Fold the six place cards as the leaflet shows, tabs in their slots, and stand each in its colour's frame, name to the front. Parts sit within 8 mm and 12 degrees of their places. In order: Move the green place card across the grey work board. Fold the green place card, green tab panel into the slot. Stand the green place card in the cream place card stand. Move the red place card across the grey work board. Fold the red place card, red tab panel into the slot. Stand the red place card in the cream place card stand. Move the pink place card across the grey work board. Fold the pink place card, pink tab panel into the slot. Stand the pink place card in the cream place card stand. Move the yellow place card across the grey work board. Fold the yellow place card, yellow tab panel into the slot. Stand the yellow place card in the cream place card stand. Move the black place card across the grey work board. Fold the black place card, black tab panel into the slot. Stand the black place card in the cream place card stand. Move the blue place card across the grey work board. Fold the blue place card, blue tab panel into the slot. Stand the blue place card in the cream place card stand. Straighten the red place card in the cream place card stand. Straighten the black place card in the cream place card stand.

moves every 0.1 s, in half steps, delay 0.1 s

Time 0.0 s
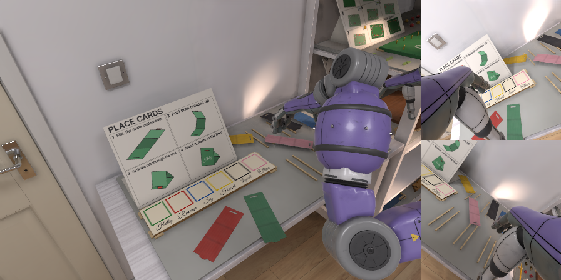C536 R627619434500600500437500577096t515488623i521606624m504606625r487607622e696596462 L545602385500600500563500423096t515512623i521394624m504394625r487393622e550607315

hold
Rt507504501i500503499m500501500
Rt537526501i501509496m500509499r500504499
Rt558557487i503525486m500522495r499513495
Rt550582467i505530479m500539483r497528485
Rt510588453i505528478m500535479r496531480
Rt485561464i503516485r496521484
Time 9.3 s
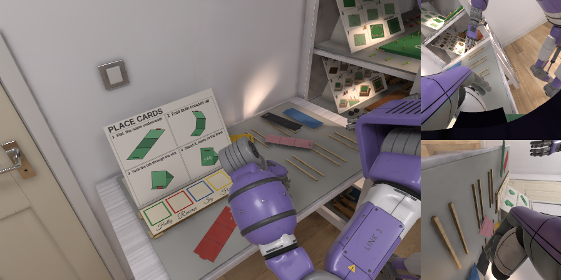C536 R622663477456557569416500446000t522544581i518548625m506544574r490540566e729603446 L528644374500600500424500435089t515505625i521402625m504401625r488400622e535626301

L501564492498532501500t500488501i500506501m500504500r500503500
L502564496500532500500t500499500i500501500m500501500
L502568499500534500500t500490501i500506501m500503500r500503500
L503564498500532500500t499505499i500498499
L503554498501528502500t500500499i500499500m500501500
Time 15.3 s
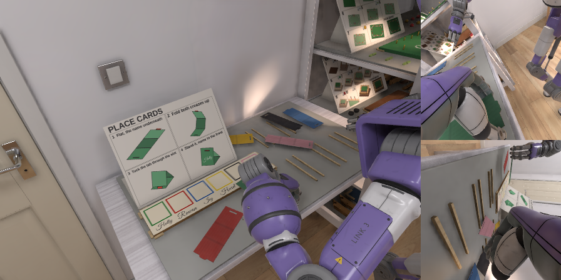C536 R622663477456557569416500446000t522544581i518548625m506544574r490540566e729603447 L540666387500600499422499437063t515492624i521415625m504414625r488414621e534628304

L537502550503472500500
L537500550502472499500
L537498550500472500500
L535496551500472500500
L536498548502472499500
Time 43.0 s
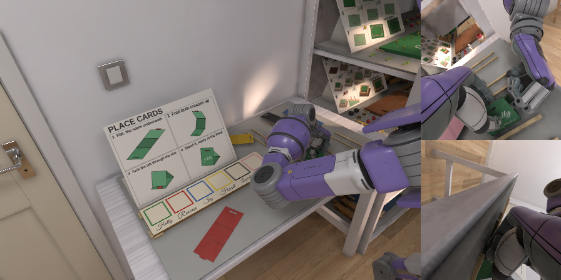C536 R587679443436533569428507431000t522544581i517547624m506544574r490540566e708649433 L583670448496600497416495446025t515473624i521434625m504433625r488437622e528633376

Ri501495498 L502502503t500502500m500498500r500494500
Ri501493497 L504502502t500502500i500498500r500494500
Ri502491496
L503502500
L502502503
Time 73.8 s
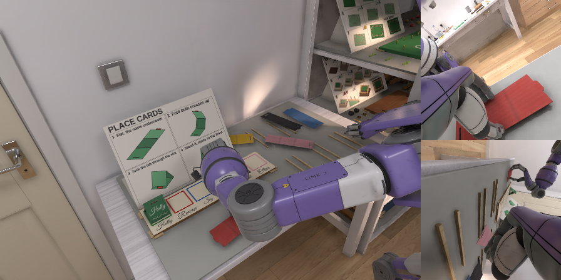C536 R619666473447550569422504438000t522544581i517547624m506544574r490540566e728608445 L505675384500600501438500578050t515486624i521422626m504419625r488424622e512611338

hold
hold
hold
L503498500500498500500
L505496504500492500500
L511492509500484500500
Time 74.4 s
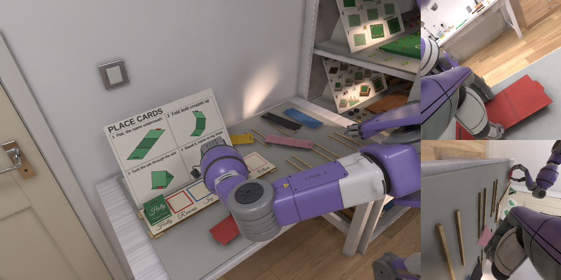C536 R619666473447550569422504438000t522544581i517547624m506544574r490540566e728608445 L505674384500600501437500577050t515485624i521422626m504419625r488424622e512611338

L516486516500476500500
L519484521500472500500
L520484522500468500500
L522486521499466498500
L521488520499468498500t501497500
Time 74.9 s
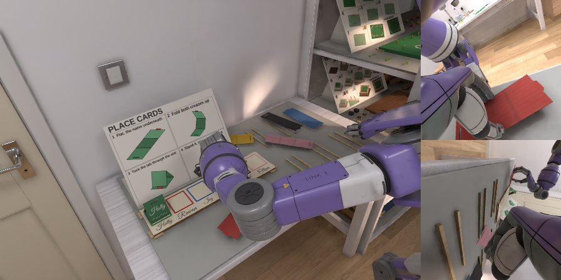C536 R619666473447550569422504438000t522544581i517547624m506544574r490540566e728608445 L510670389500600500419500559050t515485624i521422626m504419625r488424622e512611339

L524490520500468500500
L525492522500468500500
L527494525502468499500
L528496527502468499500
L530496525500468500500e498494494
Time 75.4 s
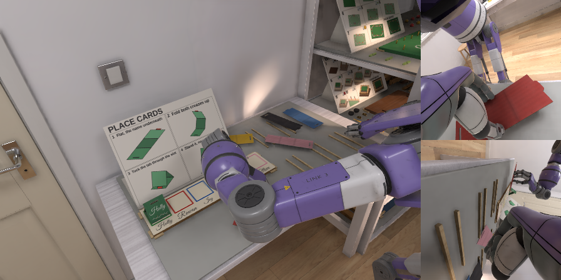C536 R619666472447550569422504438000t522544581i517547624m506544574r490540566e728608445 L517668395500600500405500532050t515486624i521422626m504419625r488424622e512611338

L530498525500468500500
L528496527502468499500
L528496527502468499500
L528496527500468500500
L530494525500468500500
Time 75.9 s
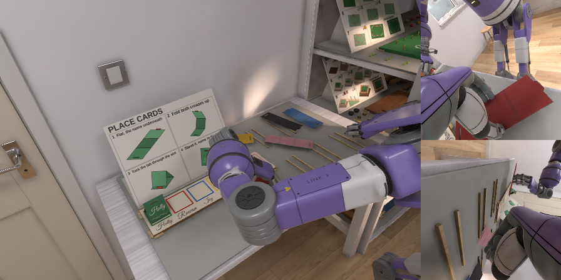C536 R619666472447550569422504438000t522544581i517547624m506544574r490540566e728608445 L525667402500600500400500502050t515486624i521422626m504419625r488424622e512611336

L530496525502468499500
L528498527502470499500
L529498528502468499500
L531496527502468499500
L531496527500468500500
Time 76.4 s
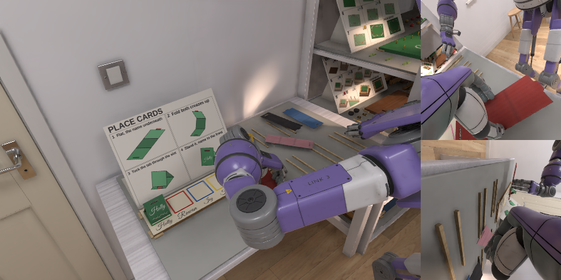C536 R619666473447550569422504438000t522544581i517547624m506544574r490540566e728608445 L533666410500600500404500471050t515486624i521422626m504419625r488424622e512611334

L530494525500468500500
L528496527502468499500
L528496527502468499500
L529500524500468500500
L528500522500470500500
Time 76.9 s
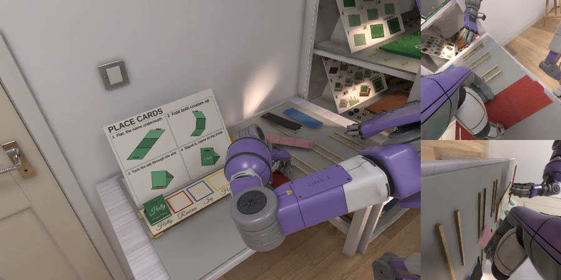C536 R619666472447550569422504438000t522544581i517547624m506544574r490540566e728608445 L541665417500600500417500444050t515486624i521422626m504419625r488424622e512611333

L517500515500482500500e500494500
L505500504
hold
L500502500502500499500
hold
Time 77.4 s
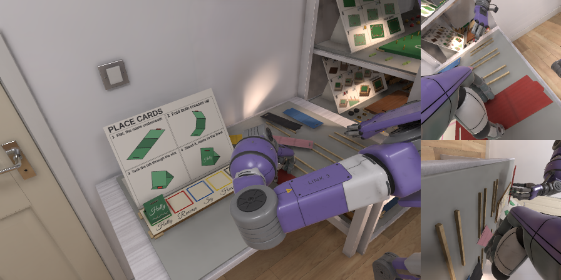C536 R619666473447550569422504438000t522544581i517547624m506544574r490540566e728608445 L544665419500600500424500435050t515486624i521422626m504419625r488424622e512611334

hold
L510500508500486500500
L521502517498472501500
L526502521500468500500
L526500523500468500500
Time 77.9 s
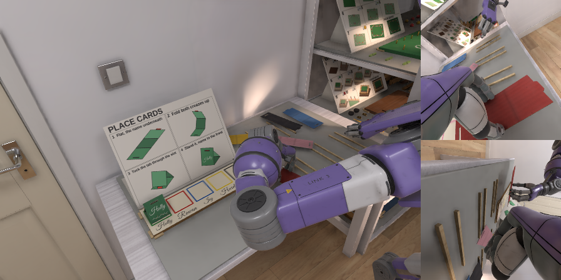C536 R619666472447550569422504438000t522544581i517547624m506544574r490540566e728608445 L547665422500600500433499426050t515486624i521422626m504419625r488424622e513611334

L525500522500468500500
L524502520500468500500
L528502519500468500500
L528502519501468502500
L526504521503468500500
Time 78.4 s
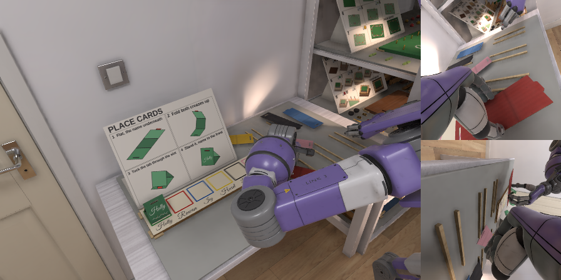C536 R619666472447550569422504438000t522544581i517547624m506544574r490540566e728608445 L553665427500600499456499410050t515486624i521422626m504419625r488424622e513615338

L525504522502466499500
L526504521500468500500
L526502521500468500500e509528540
L526502521500468500500
L526500521500468500500
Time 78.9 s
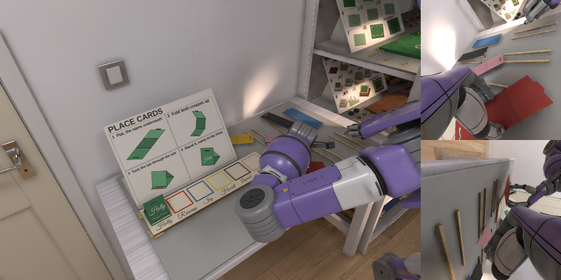C536 R619666472447550569422504438000t522544581i517547624m506544574r490540566e728608445 L561667433500600500488500401050t515486624i521422626m504419625r488424622e515623345

L525500522500468500500
L526500523500468500500
L528500522500468500500
L526502521500468500500
L528506522501468502500
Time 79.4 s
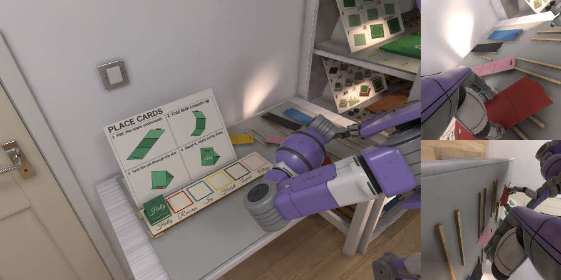C536 R619666473447550569422504438000t522544581i517547624m506544574r490540566e728608445 L568666439500600500516500401050t515486624i521422626m504419625r488424622e521632358

L534508528501468502500
L539510531501468502500
L541514535501470502500
L537516533501474502500e549520556
L531518527501478502500
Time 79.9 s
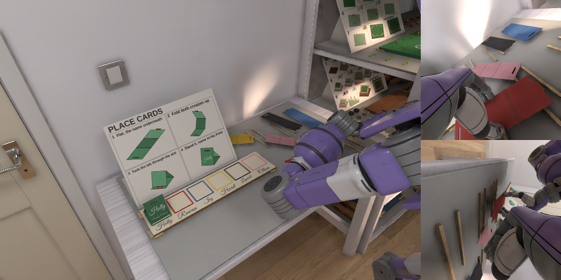C536 R619666473447550569422504438000t522544581i517547624m506544574r490540566e728608445 L578669447500600501547501412050t515486624i521422626m504419625r488424622e534642374

L517518515500486500500
L508518504500494500500
L503514500
L502508499
hold
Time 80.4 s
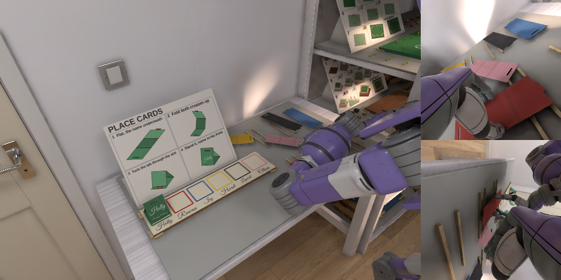C536 R619666472447550569422504438000t522544581i517547624m506544574r490540566e728608445 L582674450499600501555501416050t515486624i521422626m504419625r488424622e541645380

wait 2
L500500500
L500502500
L502504499
L502506499
L503508498
L502506499
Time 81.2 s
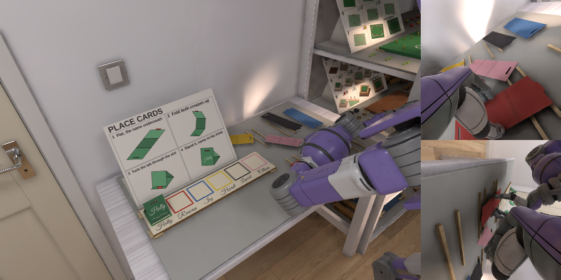C536 R619666472447550569422504438000t522544581i517547624m506544574r490540566e728608445 L582674450499600501555502416050t515486624i521422626m504419625r488424622e541645379

L502504499
L500502500
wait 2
Lr500499500
Lt500501500i500499500m500498500r500496500
Lt500507500i500492500m500493500r500489500
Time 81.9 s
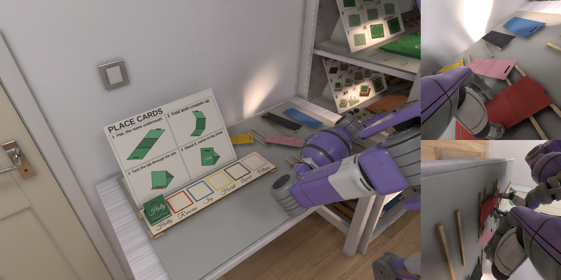C536 R619666472447550569422504438000t522544581i517547624m506544574r490540566e728608445 L582676450499600501555502416050t515486624i521422626m504419625r488424622e541646379

Lt500512500i500487500m500490500r500485500
hold
hold
hold
hold
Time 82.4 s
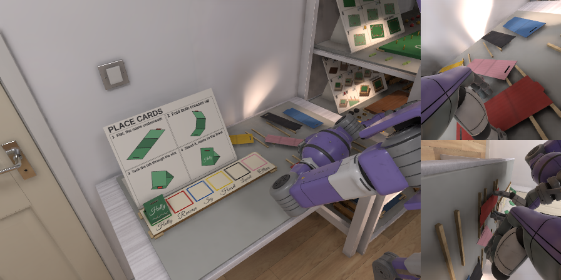C536 R619666472447550569422504438000t522544581i517547624m506544574r490540566e728608445 L582676450499600501555502416073t515497624i521409626m504409625r488409622e541646379

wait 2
L500496500
L501490502
L503476500
L503466500500504500500t500501500i500499500m500499500r500499500
L502466503497512500500
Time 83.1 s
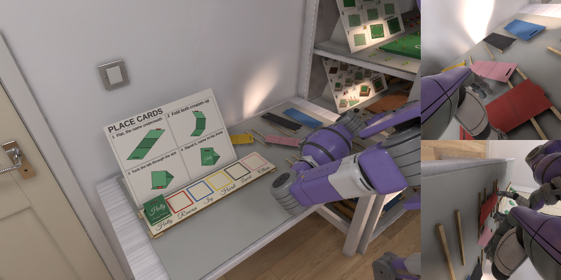C536 R619666473447550569422504438000t522544581i517547624m506544574r490540566e728608445 L582672450499600501554502416074t515497624i521409626m504409625r488408622e541645380

L503468505494518499500t500502500i500498500m500498500r500498500
L503474505494526499500e480474509
L502476506494532499500t500503500i500497500m500497500r500497500
L502478506494532499500m500498500
L503478505493532497500t500502500i500497500m500497500r500497500
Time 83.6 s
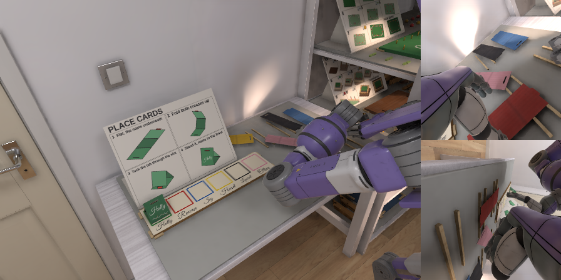C536 R619666472447550569422504438000t522544581i517547624m506544574r490540566e728608445 L583664451499600497534497406080t515501624i521406626m504406625r488405622e537639382

R499500498 L503478505493534497500
R495500493 L503480505493532497500t500502500i500498500m500498500r500498500
R491500480 L505482507493532497500
R485500469503498500500 L505482507494534499500t500503500i500498500m500498500r500498500
R481498462504498502500 L503480505494534499500
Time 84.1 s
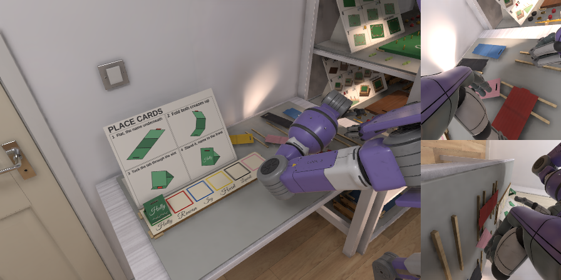C536 R617666470447549569422504437000t522544581i517547624m506544574r490540566e728610445 L584659452499600491503491400086t515504624i521403626m504403625r488403622e533634384

R479498459504498502500 L505480507492532499500t500502500i500498500m500497500r500497500
R476500456504498502500 L507484507491532501500
R475502457 L509490506492532503500t501502500i500498500m500498500r500498500
R474504459503498500500 L511496505491530504500
R468506461506496501500 L513498505489530505500t500502500i500498500m500498500r500498500
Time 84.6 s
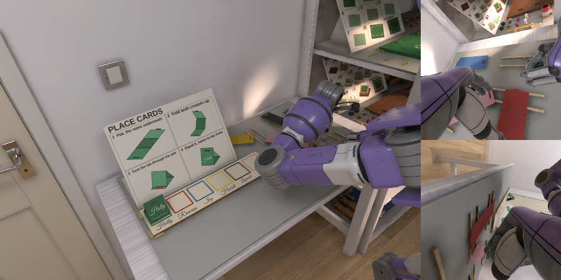C536 R611666458445546570423505436000t522544581i517547624m506544574r490540566e726619442 L586655453494599484473483405092t515507624i521399626m504400626r488399622e532629388

R462510466507496503500 L513502505489530508500t500501500
R453512467505494504500 L513502505489532508500t500501500i500499500m500498500r500498500
R450512467505494504500 L513500505489532508500t500501500i500499500e509478528
R451514468505494504500 L512500504490530507500t500502500i500498500m500498500r500498500
R452514470505494504500 L513500505490530507500
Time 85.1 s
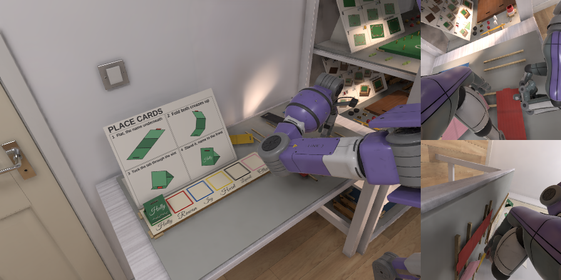C536 R599669449441540570426507433000t522544581i517547624m506544574r490540566e718634440 L589655454481596478448471420096t515509624i521397625m504398626r488397622e535624395

R456514475505494504500 L513502505489530508500t500502500i500498500m500498500r500498500
R466516482 L512500506489530508500m500498500
R474518491501498502500 L513502505489530508500t500502500i500498500m500498500r500498500
R481516497 L513502505490528507500
R483514500 L512502504492526506500i500499500m500499500
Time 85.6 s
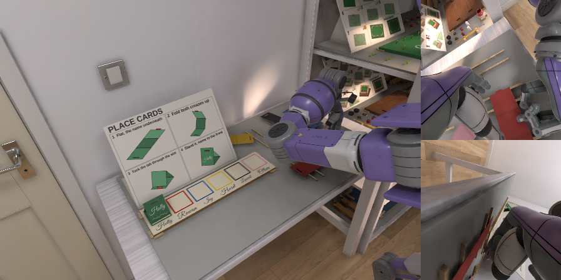C536 R589672444438537569428507431000t522544581i517547624m506544574r490540566e709645437 L592655456468592475432460439096t515511623i521395624m504395626r488394622e540619403

R488510501 L508500501493520505500
R496506501 L504500499497510502500
R500504500 L502500499498504501500
hold
hold
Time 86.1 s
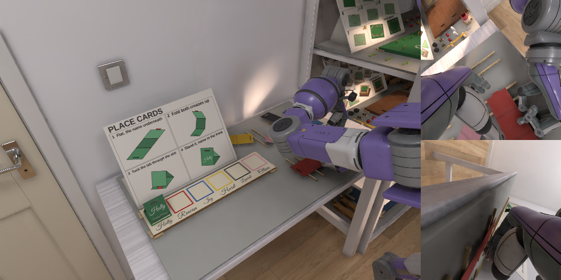C536 R587675444438537569428507431000t522544581i517547624m506544574r490540566e707647436 L594655456461589476425454452096t515512623i521394624m504394626r488393622e544618406

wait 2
R501502502
R503504500
R502508499
R502508499
R499506498
R499506498
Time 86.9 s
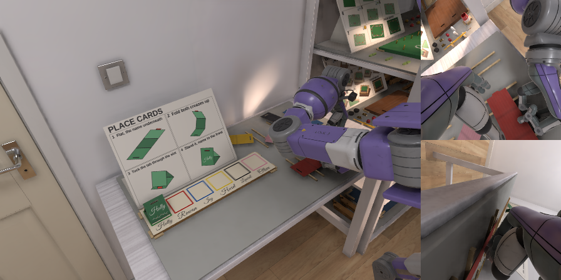C536 R587676444438537569428507431000t522544581i517547624m506544574r490540566e707647436 L594655456462589476425455452096t515512623i521394624m504394626r488393622e544618406

R500508500
R501508502
Ri500502501
R500508500
R500510500
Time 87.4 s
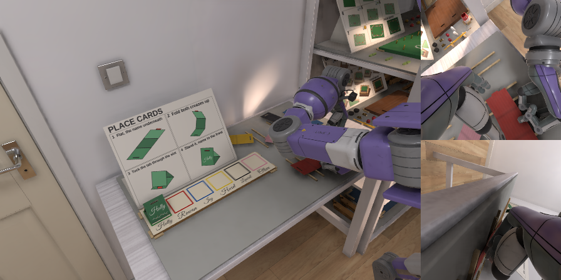C536 R587677444437536569428507431000t522544581i517547624m506544574r490540566e707648435 L594655456462589476425455452096t515512623i521394624m504394626r488393622e544618406

R500510500
R500510500
hold
hold
hold
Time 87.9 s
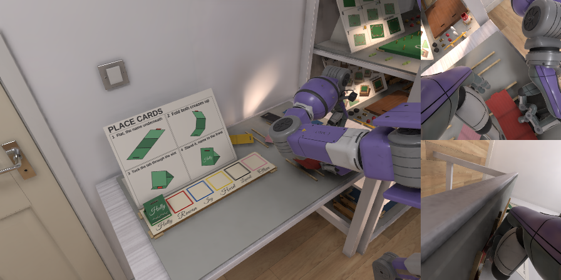C536 R587678444437536569428507431000t522544581i517547624m506544574r490540566e707648434 L594655456462589476425455452096t515512623i521394624m504394626r488393622e544618406

hold
hold
R500506500i499502501 L501504502
L503510500t500498501i500502501m500502500r500502500
Ri499503501 L504524502498500501500
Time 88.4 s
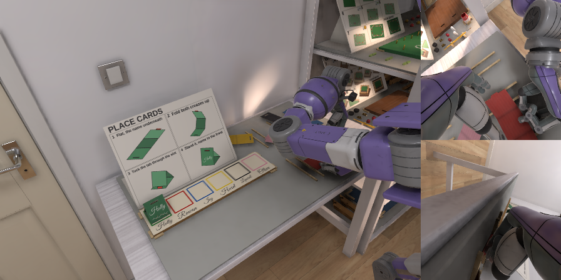C536 R587679444437536569428507431000t522544581i517547624m506544574r490540566e707648434 L594655456462589476425455452096t515512623i521394624m504394626r488393622e544618406

L505534504498500504500t500497501i500502501
Ri499504501 L505540504496500505500t500495501m500499500r500502500
L504538502498500504500t500491502i500503501m500501500
L498534501500500503500t500501500i500501500m500502500
Ri499505502 L496526501500500503500
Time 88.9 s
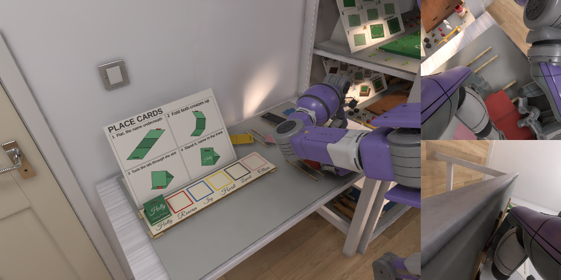C536 R587679444437536569428507431000t522544580i517547624m506544574r490540566e707648434 L595664456459587474427451453094t515506625i521397625m504395626r488397622e546621407

L493518497
L491512494t500501500
Ri499504501 L484504491i500495499
Ri499504501 L480498492i500495498
Ri499505502 L480490492i500498499
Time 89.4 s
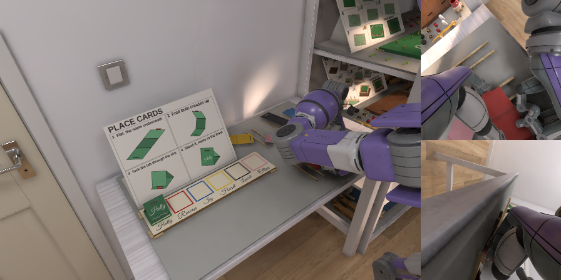C536 R587679444437536569428507431000t522544581i517548624m506544574r490540566e707648434 L593668456458587474427450453096t515509624i521398625m504397626r488397622e545623405

Ri499507502 L482486491
Ri499505502 L482482491500500497500i500503501
R500506500i499503501 L483482490i500504502
L482484488502500496500i500505502
L482488488504500495500
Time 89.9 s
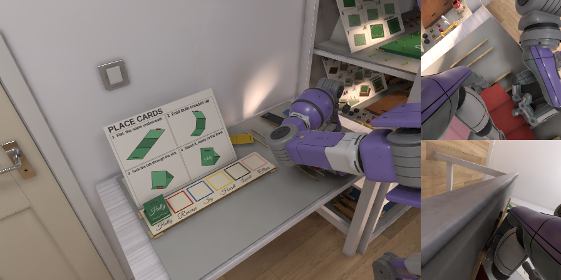C536 R587679444437536569428507431000t522544581i517548625m506544574r490540566e707648434 L588664453459588474426452453096t515508624i521396624m504397626r488397622e541622402

L479494488504498495500
L476496487503500493500
L478500489504500492500
L479502490504500492500e475500471
L479506488506500491500i499500500
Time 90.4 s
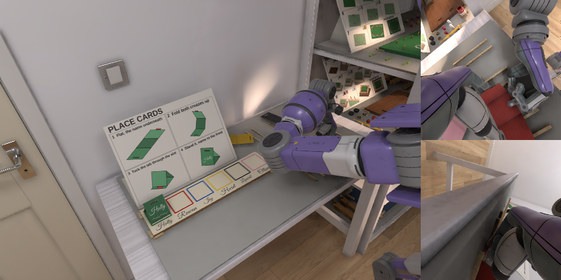C536 R587679444437536569428507431000t522544581i517548625m506544574r490540566e707648434 L583662450465591478424458450095t515508624i521399626m504397626r488397622e535623395

Ri500502501 L478510486506500488500
L478512486506500488500
L478510489508500487500i500499500
Ri500501500 L479512488510500486500
L482514488511500485500
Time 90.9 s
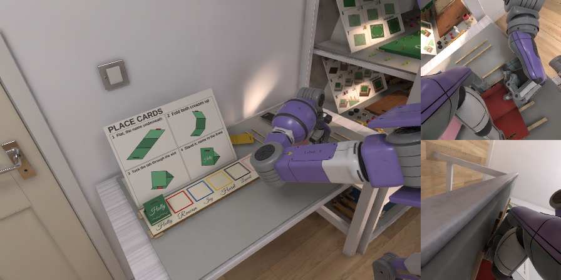C536 R587679444437536569428507431000t522544581i517548625m506544574r490540566e707648434 L578665447475595484420470448096t515508624i520398626m504397626r488397622e528625385

L485514489510500483500
L489514491509500484500
L494510495506500491500
Li501499499
hold
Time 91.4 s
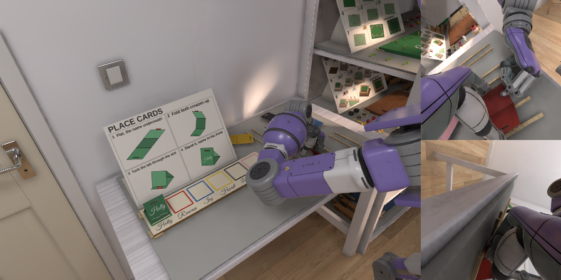C536 R587679444437536569428507431000t522544581i517548624m506544574r490540566e707648434 L575668444487599492417485446095t515508624i520399626m504397626r488397622e524629374

Li501498499
Ri500499500 Li501495498
Ri500498499
Ri501497499 L496504498503500493500i501494498
Ri501497499 L495510496508500487500i500494497
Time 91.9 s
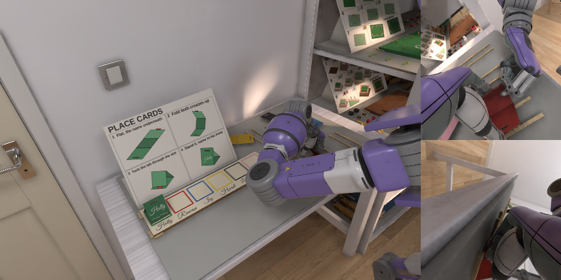C536 R587679444437536569428507431000t522544581i517548624m506544574r490540566e707648434 L575668444487599492417485446095t515508624i521400626m504397626r488397622e524629374

Ri501496499 L496512498510500483500i500494497
L500508500510500483500i500494497
Ri501495498 L504502502510500486500i500498500
Ri500497498 L507496503508500490500i499500500
L508492504505500494500i500501501
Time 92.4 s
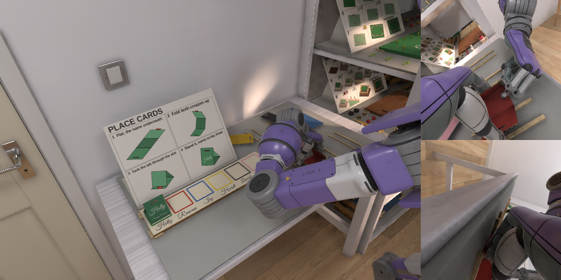C536 R587679444437536569428507431000t522544581i518546624m506544574r490540566e707648434 L575670444501600501416501446096t515508624i521396625m504397626r488397622e524632367

Ri501495498 L509488506504500495500
Ri501496499 L513488508
Ri501495498 L515490511498500501500
Ri501494497 L518496512495500506500
L519502513494500509500
